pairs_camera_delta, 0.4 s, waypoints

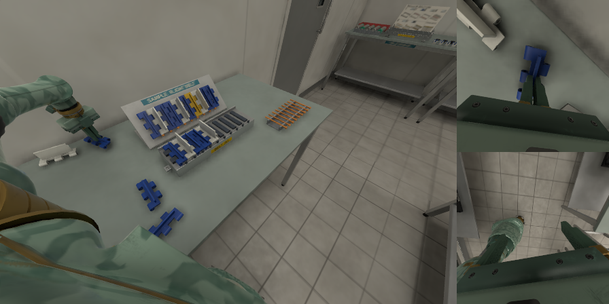R 544 161 176, 0 66 75, 90 33 -29, 110. L -565 -63 651, 1 65 76, 38 -70 60, 4. Base. Head 26 49. Camera 1339, 0 -66 -75

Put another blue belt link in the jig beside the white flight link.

R: position x=+1 y=+0 z=-1 rotation rx=+0.6 ry=+0.0 rz=+0.3 | L: position x=+30 y=-59 z=-68 rotation rx=-0.1 ry=+0.2 rz=+0.0 grip=-4 | base forward=+0 left=+0 turn_left=-0.1
